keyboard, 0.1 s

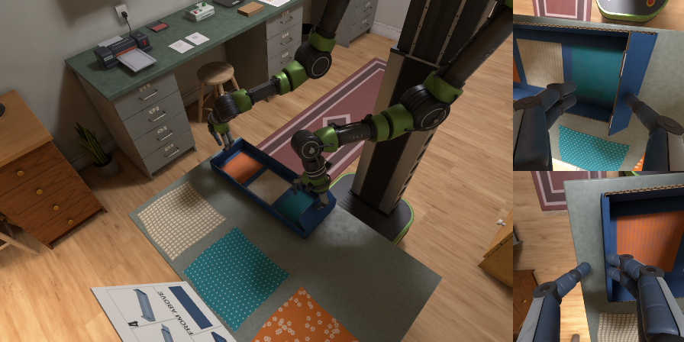R -195 883 885, 1 100 0, 72 -1 -69, 21, tips 0 -20 146, 12 19 147, -12 19 147. L 113 853 589, -16 98 14, 71 21 -67, 68, tips 0 45 146, 12 -40 146, -12 -40 146. Base. Camera 950, -5 77 64, 100 7 0

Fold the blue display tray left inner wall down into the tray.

R> z10 L> a2 f5 w2 x8 thumb 0 -2 0
